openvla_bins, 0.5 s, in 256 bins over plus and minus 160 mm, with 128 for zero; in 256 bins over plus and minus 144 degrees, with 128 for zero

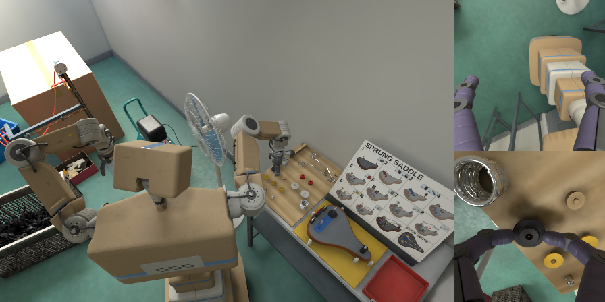R 254 98 1425, 6 64 77, 5 77 -64, 32, tips 0 -25 130, 0 23 131. L -465 88 1184, 6 63 77, 99 -14 3, 126, tips 0 75 146, 0 -74 147. Base. Camera 1203, -7 -63 -77

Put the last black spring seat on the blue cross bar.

130 121 112 128 129 128 35 128 128 128 128 128 128 128 128 128 128 128 128 255 128 128 128 128 128 128 128 128 128
